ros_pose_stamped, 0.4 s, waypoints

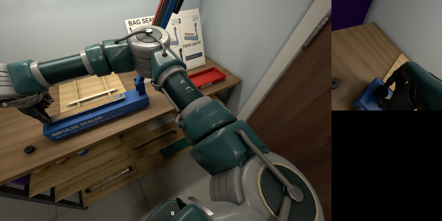R 596 103 98, 0 0 -100, 100 5 0, 10, tips 18 29 124, 15 65 126, 6 44 66, -9 40 58, -21 40 53. Base. Camera 115 -50 470, 51 -40 -77, -62 -79 0
pose: {position: {x: 0.5958, y: 0.1031, z: 0.0983}, orientation: {x: 0.689, y: 0.725, z: -0.001, w: 0.002}}
gripper: {position: 0.0099}
thumb: {thumb_x: 0.0179, thumb_y: 0.0292, thumb_z: 0.1238}
index: {index_x: 0.0149, index_y: 0.0646, index_z: 0.1257}
middle: {middle_x: 0.0064, middle_y: 0.0436, middle_z: 0.0656}
ring: {ring_x: -0.0094, ring_y: 0.0400, ring_z: 0.0580}
little: {little_x: -0.0211, little_y: 0.0400, little_z: 0.0526}
base: {forward: 0.0000, left: 0.0000, turn_left: 0.000}

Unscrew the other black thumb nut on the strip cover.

pose: {position: {x: 0.5958, y: 0.1056, z: 0.0989}, orientation: {x: 0.439, y: 0.899, z: 0.005, w: -0.001}}
gripper: {position: 0.0000}
thumb: {thumb_x: 0.0161, thumb_y: 0.0348, thumb_z: 0.1226}
index: {index_x: 0.0168, index_y: 0.0532, index_z: 0.1224}
middle: {middle_x: 0.0064, middle_y: 0.0446, middle_z: 0.0631}
ring: {ring_x: -0.0104, ring_y: 0.0417, ring_z: 0.0562}
little: {little_x: -0.0210, little_y: 0.0409, little_z: 0.0509}
base: {forward: 0.0000, left: 0.0001, turn_left: 0.001}
